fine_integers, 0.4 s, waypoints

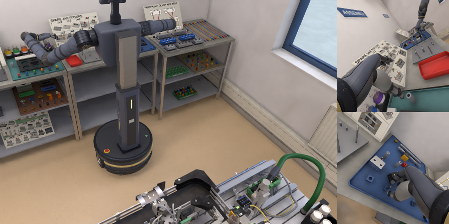R 433 -267 47, 0 0 -100, 100 -2 0, 11, tips 15 28 125, 15 64 126, 6 44 74, -10 41 66, -21 39 59. L 581 328 143, 15 -48 -86, -25 83 -50, 96, tips 15 12 123, 21 -106 124, 4 -106 125, -13 -107 122, -28 -104 102. Base. Camera -1597 701 1247, 61 -45 -65, -53 -84 8
43265,-26750,4750,-22402,-22022,32,1064,1505,2839,12472,1543,6416,12577,576,4390,7392,-1008,4054,6631,-2142,3871,5946,58103,32819,14274,-4399,29270,-7895,9600,1504,1198,12309,2110,-10567,12423,400,-10620,12530,-1254,-10690,12154,-2814,-10437,10222,0,0,0

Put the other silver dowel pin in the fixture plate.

43121,-26849,3883,-22404,-22029,32,1108,1464,2769,12478,1558,6389,12587,567,4374,7383,-1016,4067,6609,-2107,3864,5988,58095,32816,14275,-4398,29270,-7895,9600,1503,1198,12309,2112,-10566,12423,400,-10620,12530,-1256,-10691,12154,-2816,-10436,10223,1,0,-3
